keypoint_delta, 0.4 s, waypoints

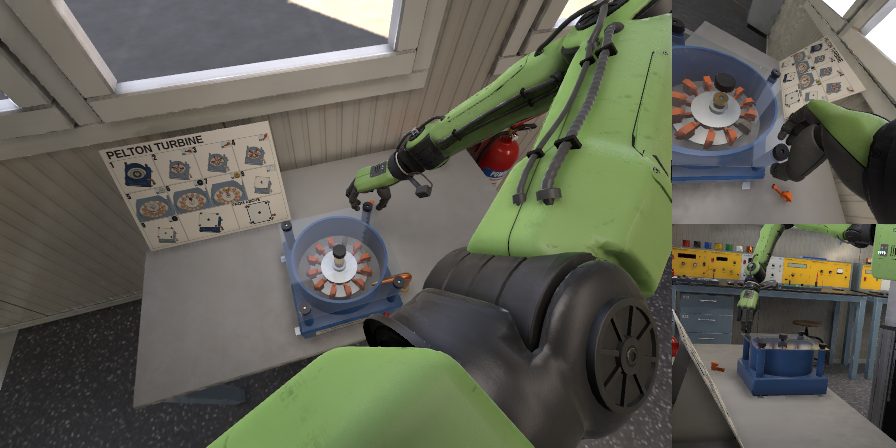R 82 587 433, 3 100 3, -99 3 16, 38, tips 15 20 124, 24 74 125, 6 74 126, -10 40 66. Base. Head -37 57. Camera 765, 0 84 54, 100 0 0

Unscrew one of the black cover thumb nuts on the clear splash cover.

R503503504479503472507500517t500500500i500500500m500500500r500500500 B500500500
